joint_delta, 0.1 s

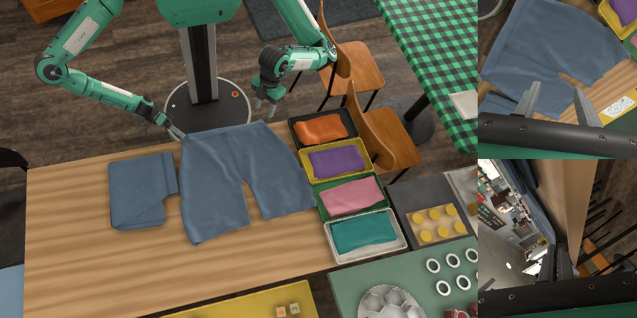R joints 54 56 -121 109 100 40 -117, 452 -179 24, 68 67 -30, -41 0 -91, 3. L joints 57 27 -44 110 58 -115 -1, 580 129 316, 21 -9 -97, 85 50 14, 50. Torso joints 740. Base. Camera 1162 -148 1293, -39 13 -91, 25 97 3

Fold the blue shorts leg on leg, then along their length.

R517520502534519487478498 L506498502500505494503500 T479 B500500500
